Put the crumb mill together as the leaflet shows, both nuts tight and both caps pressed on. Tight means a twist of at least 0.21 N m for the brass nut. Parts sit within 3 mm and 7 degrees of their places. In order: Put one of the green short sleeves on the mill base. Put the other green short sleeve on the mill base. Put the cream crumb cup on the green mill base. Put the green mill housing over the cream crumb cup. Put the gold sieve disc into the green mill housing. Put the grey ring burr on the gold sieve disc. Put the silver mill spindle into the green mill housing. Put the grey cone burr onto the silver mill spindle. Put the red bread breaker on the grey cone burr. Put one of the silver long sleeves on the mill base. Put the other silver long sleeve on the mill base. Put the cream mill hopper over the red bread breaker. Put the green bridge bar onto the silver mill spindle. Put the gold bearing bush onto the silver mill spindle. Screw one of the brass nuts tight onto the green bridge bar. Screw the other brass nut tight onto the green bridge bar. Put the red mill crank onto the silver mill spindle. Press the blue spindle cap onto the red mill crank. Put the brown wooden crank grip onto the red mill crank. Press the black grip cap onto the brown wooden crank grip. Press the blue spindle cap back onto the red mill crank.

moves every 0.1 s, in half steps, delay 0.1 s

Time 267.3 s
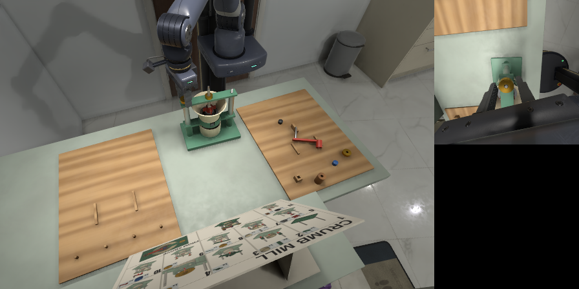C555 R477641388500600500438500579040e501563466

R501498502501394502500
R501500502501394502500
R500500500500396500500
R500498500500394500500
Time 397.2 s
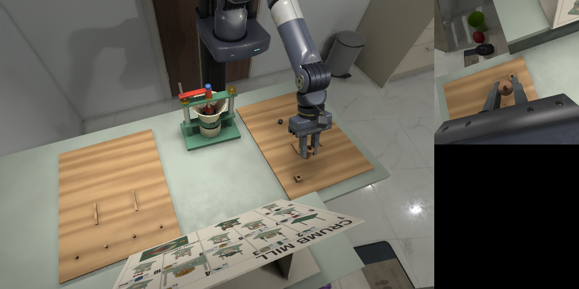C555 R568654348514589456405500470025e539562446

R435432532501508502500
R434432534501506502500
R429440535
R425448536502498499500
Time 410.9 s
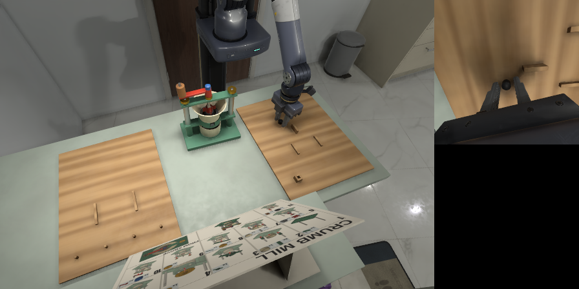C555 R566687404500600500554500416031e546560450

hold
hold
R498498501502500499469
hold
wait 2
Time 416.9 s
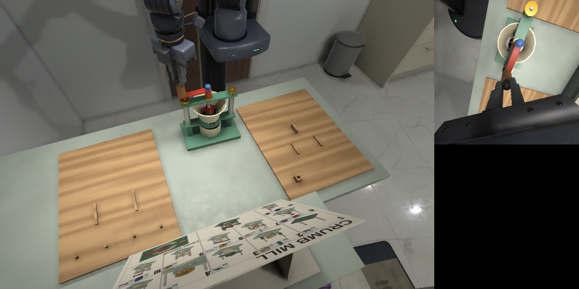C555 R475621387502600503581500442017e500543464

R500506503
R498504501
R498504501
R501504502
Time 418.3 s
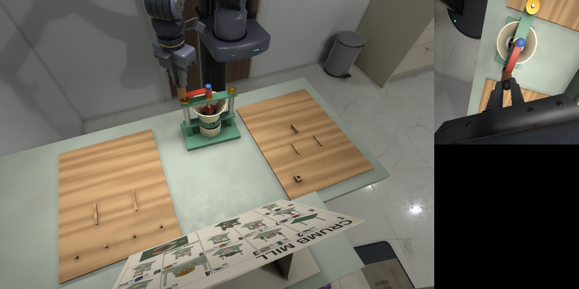C555 R475624387502600503581500442017e499544463

R500502500
R500504500
R500504503
R501504504
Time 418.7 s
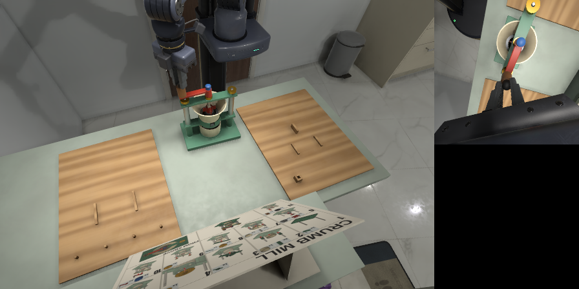C555 R475624387502600502581500442017e499544463

R503506503
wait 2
R503508503
hold
R503510503
R503512503
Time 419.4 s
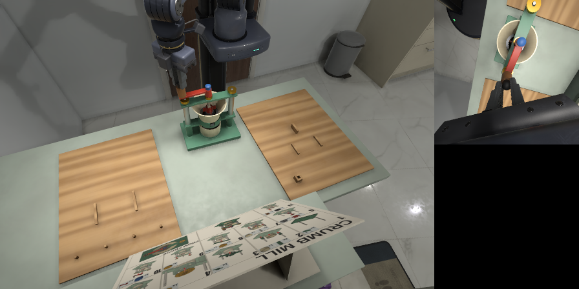C555 R475625387502600502581499441017e499544463

R503514503
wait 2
R504508502
R505504503
R503502503
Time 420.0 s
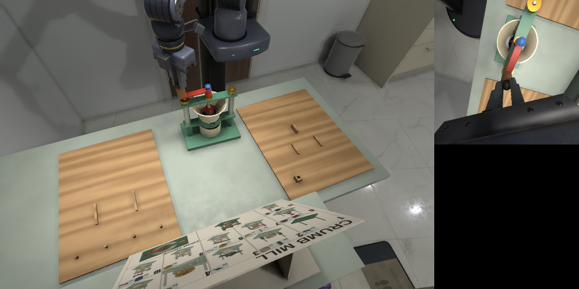C555 R474625387502600502581499441017e499544463

R503498503
hold
R503496503
R500496503
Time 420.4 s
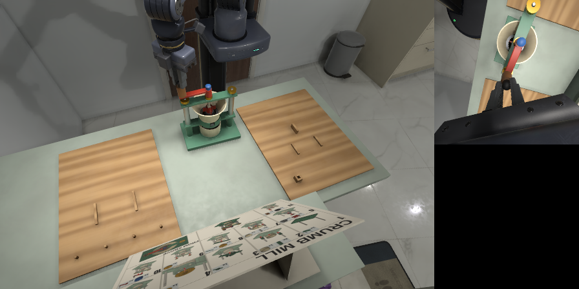C555 R475624387502600502581499441017e499544463

hold
hold
R501496502
hold
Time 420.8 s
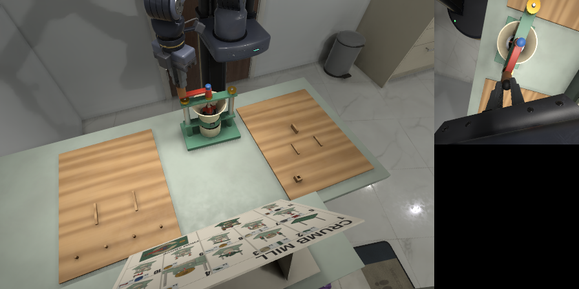C555 R475624387502600503581500442017e499544463

hold
hold
R498496501
R500494503
hold
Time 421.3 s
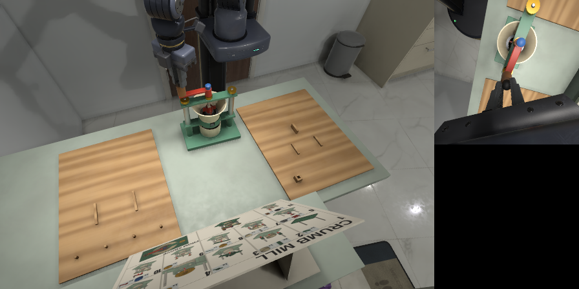C555 R475623387502600503581500442017e499544463

R501496502
hold
hold
hold
R500502503
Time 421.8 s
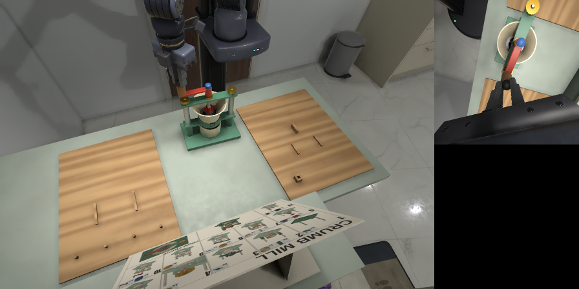C555 R475623387502600503581500442017e499543463

R498504501
R498504501
R501504502
R501504502
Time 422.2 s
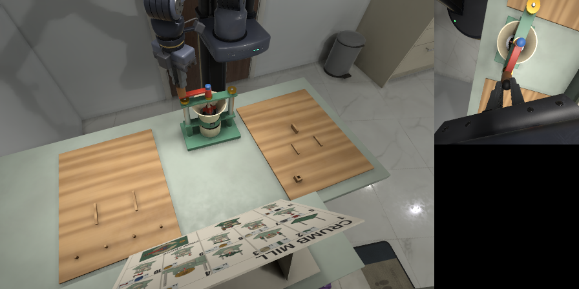C555 R475624387502600503581500442017e499544463

R500504503500500500515
hold
hold
hold
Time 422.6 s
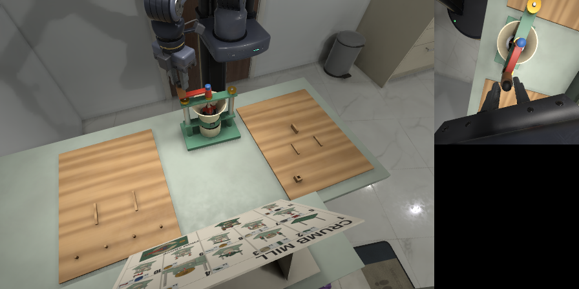C555 R475625387502600503581500442032e499544463

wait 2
R501496502
R501494502
R501488502
R501480502
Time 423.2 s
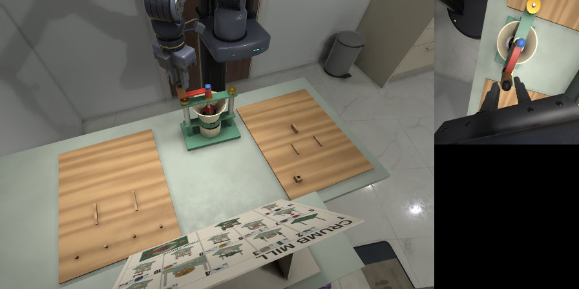C555 R475624387502600503581500442032e499544463

R503476503
R505476503500500500493
R519482507498500501500
R532490512498500501489
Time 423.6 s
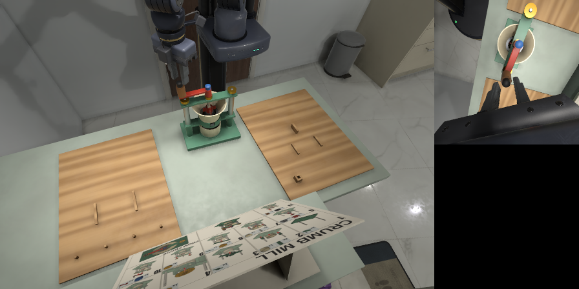C555 R476619387502600502581500441025e500543464

R543494516498500501500
R548496516497500503492
R550500515
R547504515498500501497
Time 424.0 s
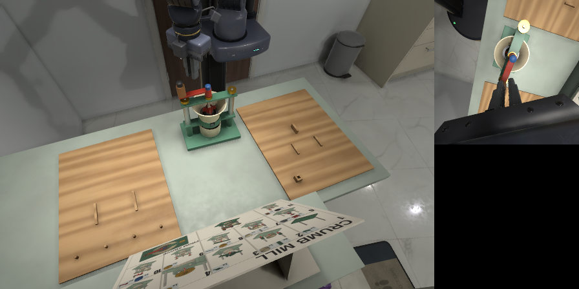C555 R486618390500600501581500442010e505539469

R539512511
R532522509497500500495
R523528509
R519528510
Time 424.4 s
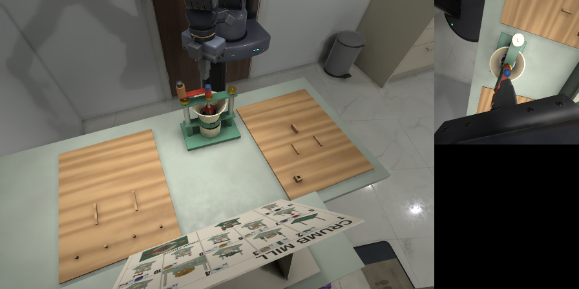C555 R494622393500600499581500442000e509536472

R511524506
R503518503
R500512503
hold
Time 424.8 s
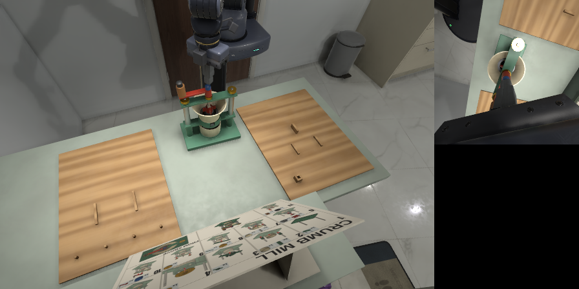C555 R496627394500600499581500442000e509537471

R500500500
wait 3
R497500503
R497504503
R497506503
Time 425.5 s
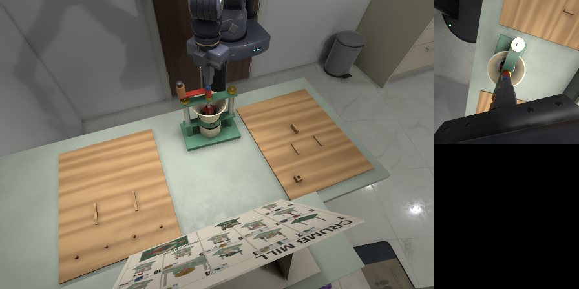C555 R496628394500600499581500442000e509537471

R500506503
R500504503
R498504501
R498508501
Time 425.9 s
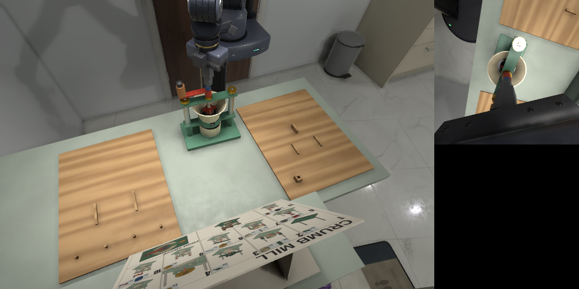C555 R496629394500600499581500442000e509537471

R500510503
R500514503
R500516503
R498520501
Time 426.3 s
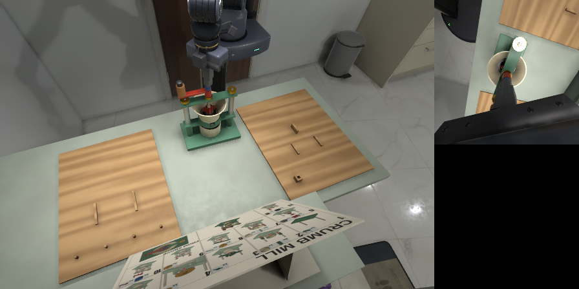C555 R495630394500600499581499442000e509537470

R500524500
R498526501503500500500
R500528503
hold
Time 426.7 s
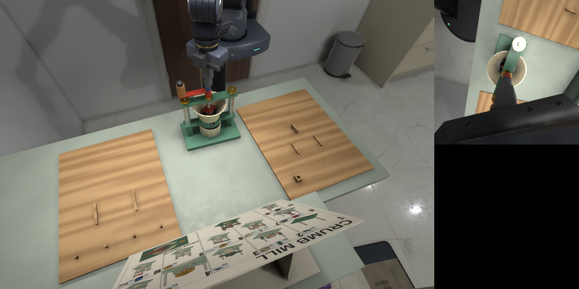C555 R495630394500600499581499442000e509537470

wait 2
R500530503
R500534503
R500536503
R500540503
R500542503
R500546503
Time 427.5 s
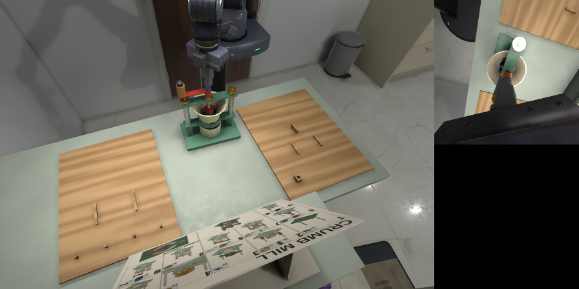C555 R495630394500600498581499442000e509537470

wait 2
R498540504
R498532504
R500524503
R500516503
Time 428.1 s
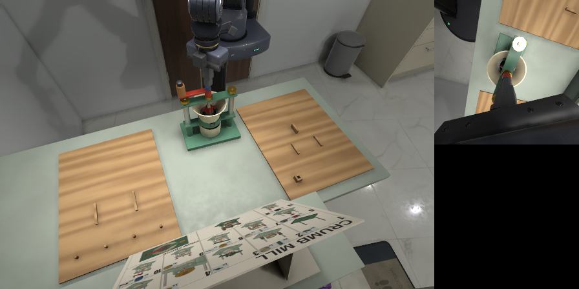C555 R495630394500600498581499442000e509537470

R500508503
R500500503
R500494503
R500488503
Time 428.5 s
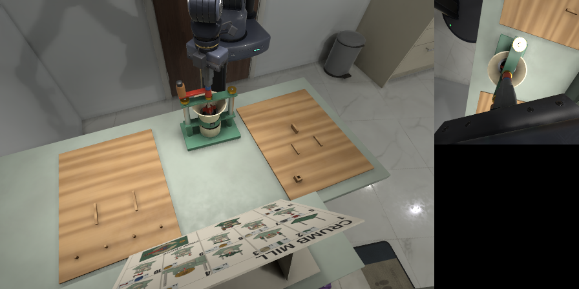C555 R495629394500600500581500442000e509537470

R500484503
R500486500
R500492500
hold
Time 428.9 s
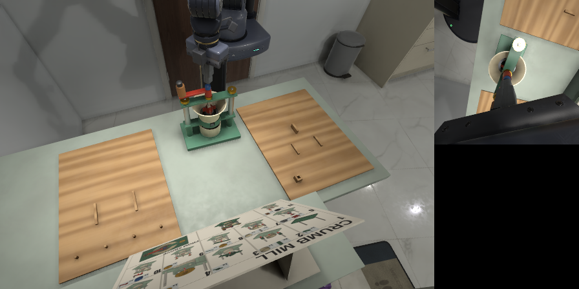C555 R495627394500600500581500442000e509536471

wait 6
R500502500500500500520
R500502500500500500530
R500502500
R498504501
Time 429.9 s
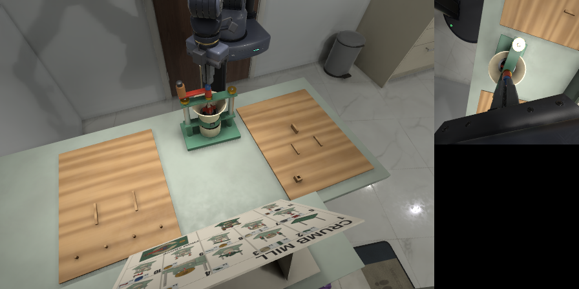C555 R496627394500600500581500442008e509537471

R498506501
R500510503
R501512502
R500512500
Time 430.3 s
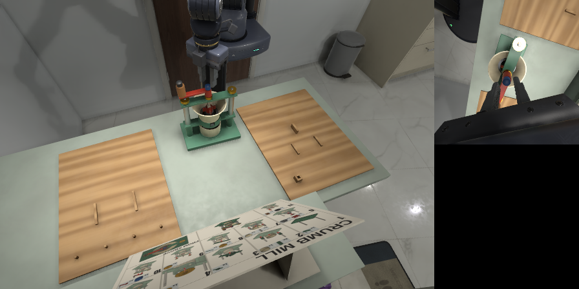C555 R495628394500600500581500442030e509537471

R498514501
R500514503
R501510502
R501506502
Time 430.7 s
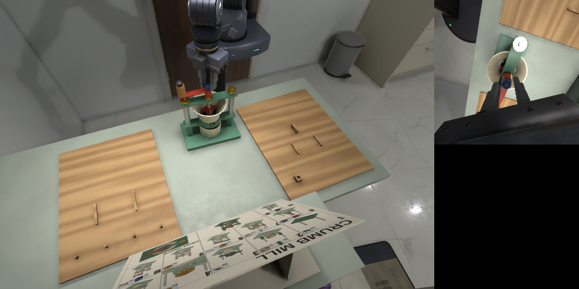C555 R496632394500600500581500442030e509538469

R500504503
hold
hold
R500498500500500500495
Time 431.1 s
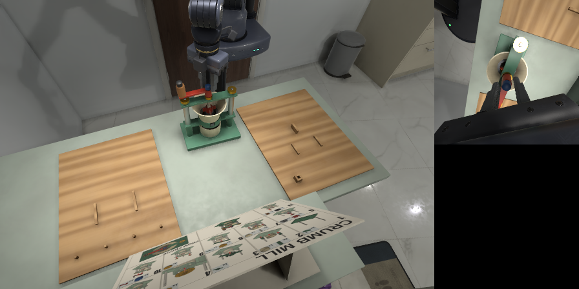C555 R496633394500600500581500442030e509538469

hold
hold
R500500503
hold
hold
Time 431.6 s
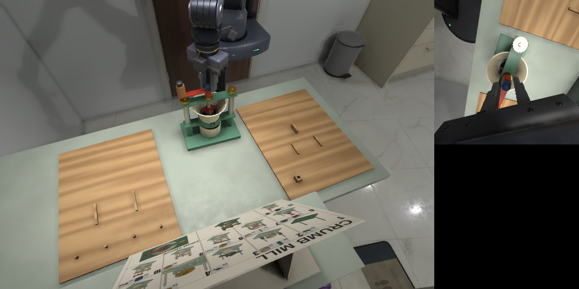C555 R496633394500600500581500442025e509538469

R500498500500500500495
hold
R500500503500500500495
R500500503
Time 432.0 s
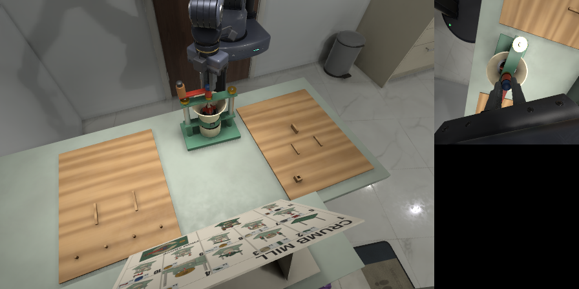C555 R496632394500600500581500442018e509538469

R500500503500500500495
hold
R498500501500500500495
hold
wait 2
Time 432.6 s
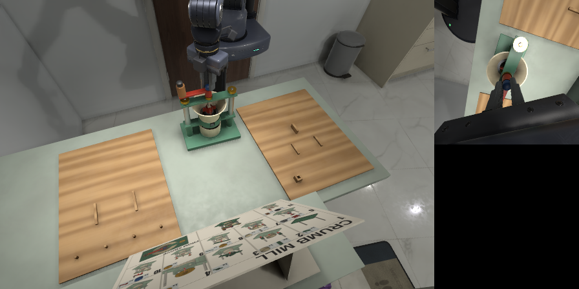C555 R496632394500600500581500442017e509538469

R500498500
R498496501
R498494501
R498492501
hold
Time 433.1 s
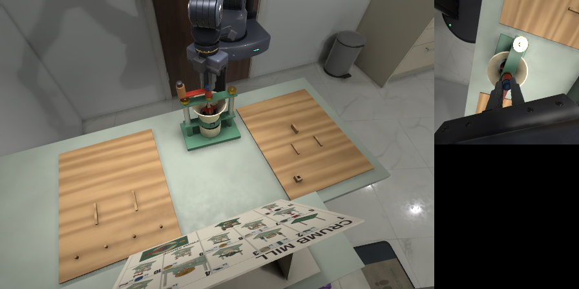C555 R495632394500600500581500442017e509538469

R501494502
hold
hold
hold
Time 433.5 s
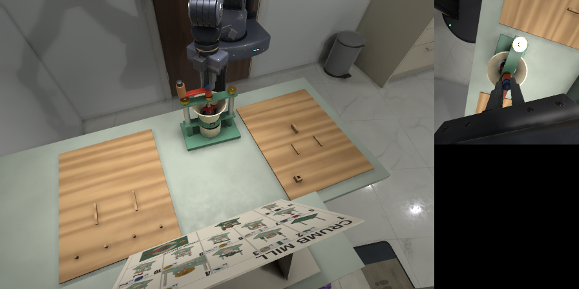C555 R496632394500600500581500442017e509538469

R498498501500500500490
R498502501
R500504503
R500502503
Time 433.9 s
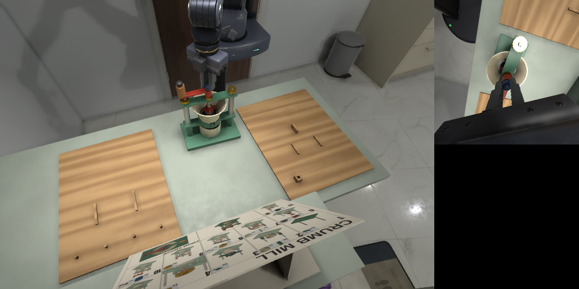C555 R495632394500600500581500442017e509538469

R500502503
R500502503500500500514
R500502503500500500513
hold
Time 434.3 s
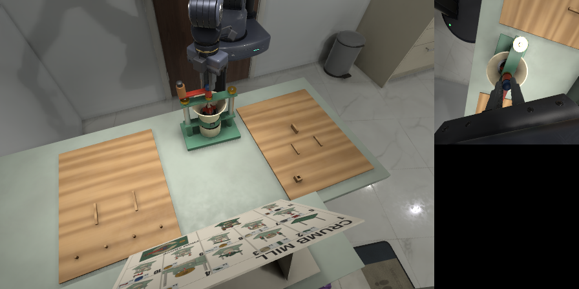C555 R496633394500600500581500442027e509538469

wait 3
R500498500
R500494500
R500486503
R500480503500500500503
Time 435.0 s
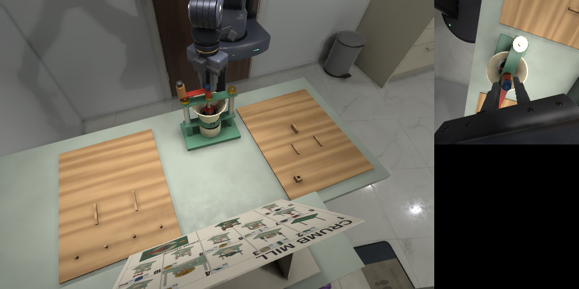C555 R495632394500600500581500442030e509538469

R496476501
R493472501500500500488
R483468499
R474464494500500500483
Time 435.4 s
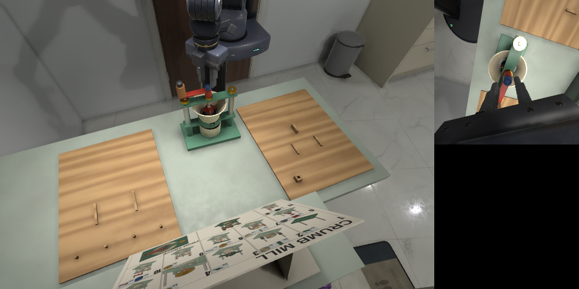C555 R494626394500600500581500442026e508537471

R468462493
R465464493500500500496
R462474490
R463486487
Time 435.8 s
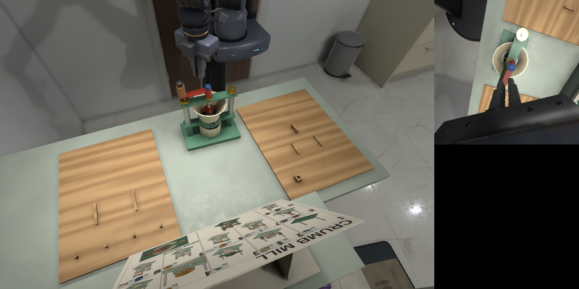C555 R488619392500600500581500442009e507537471

R460494487
R460496487500500500491
R461498489
R467500492
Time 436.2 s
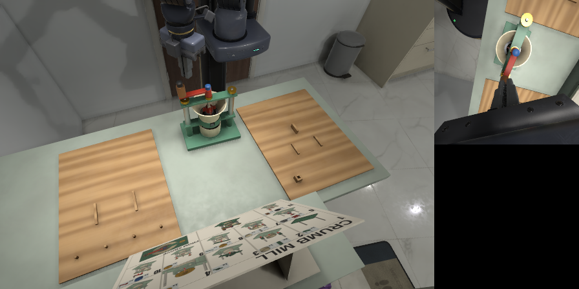C555 R479617389500600500581500442000e503540468

R480504496
R492508497
R499506498
R501504502
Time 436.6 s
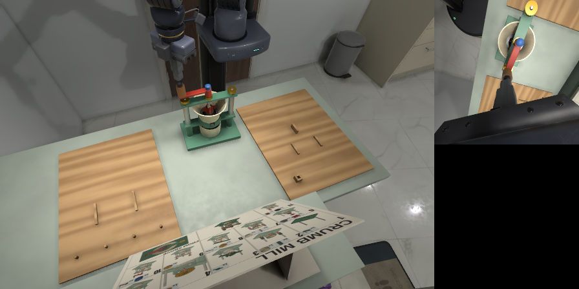C555 R474619387500600500581500442000e500542465

hold
hold
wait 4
R500496503
hold
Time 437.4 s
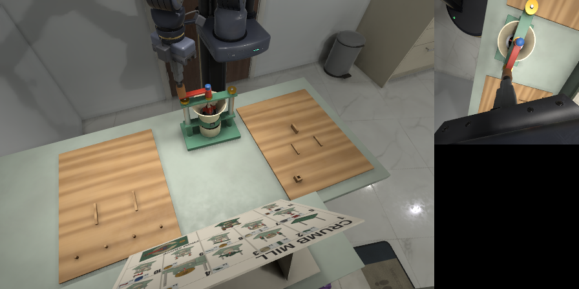C555 R474619387500600500581500442000e500542465

hold
hold
R502502499
R502502496
R500504497
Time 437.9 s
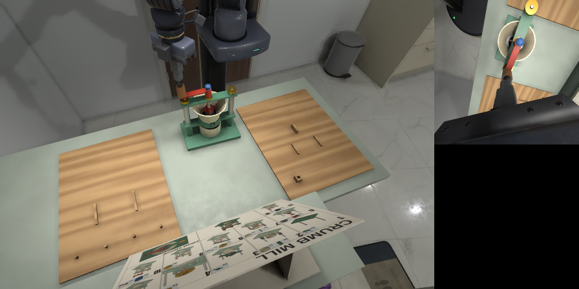C555 R474619387500600500581500442000e500542465

R500506500
R501508502
R501508502
R501508502
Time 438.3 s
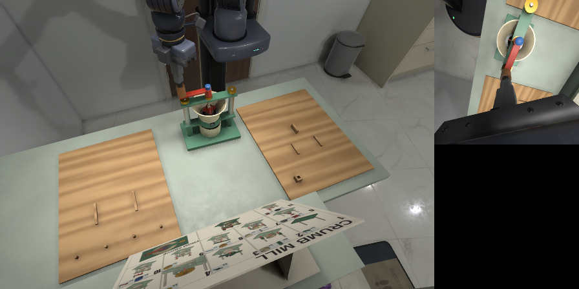C555 R475621386500600500581500442000e500542465

R500510503
R501512502
R503514503
R503516503
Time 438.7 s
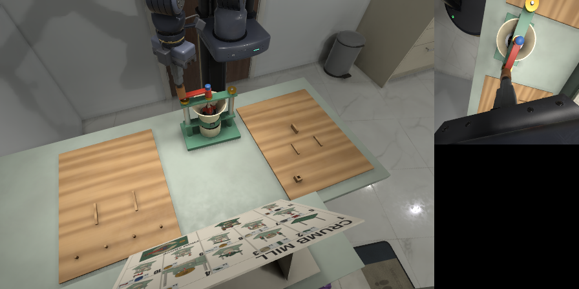C555 R474621386500600500581500442000e500542464

R504520502
R504522502
R504524502
hold
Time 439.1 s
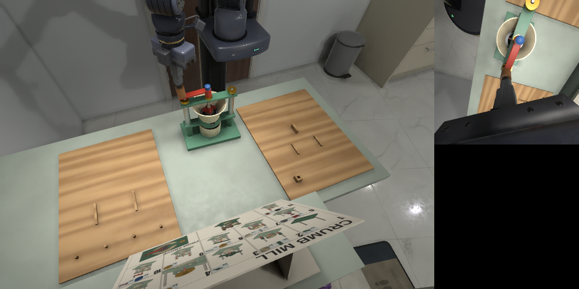C555 R474622386499600499581500442000e500543464

hold
R505528503
R504530505
R504534505
R505538503
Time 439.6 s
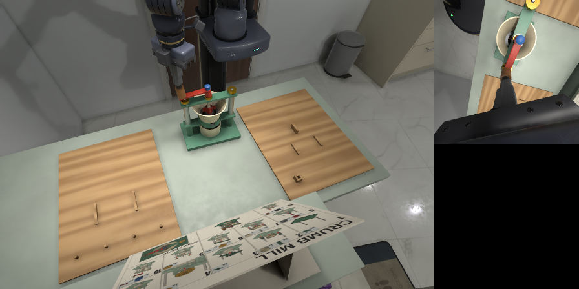C555 R474622386499600499581500442000e500543464

R505540503
R505542503
R507544502
R507546502
hold
hold
R508548503
R508550503
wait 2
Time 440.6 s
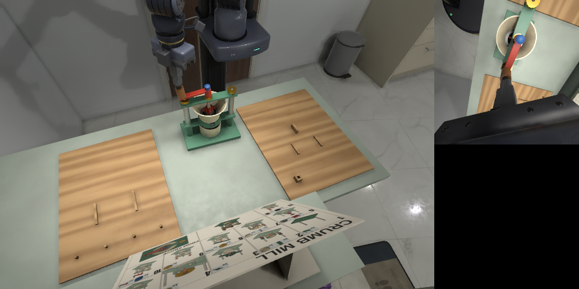C555 R474622386499600498581500442000e500543464

R508544503
R508536503
R508528503
R507520502
R507512502
R505504503
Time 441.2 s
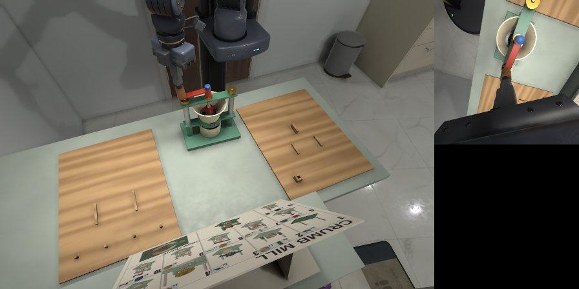C555 R474622386499600499581500442000e500543464

R504498502
R503492503
R501488502
R500486503
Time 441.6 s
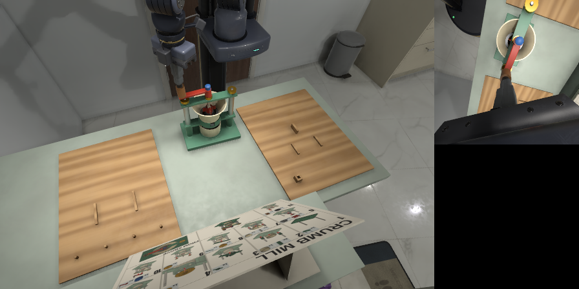C555 R475620386500600500581500442000e500543465

R500490503
hold
hold
hold
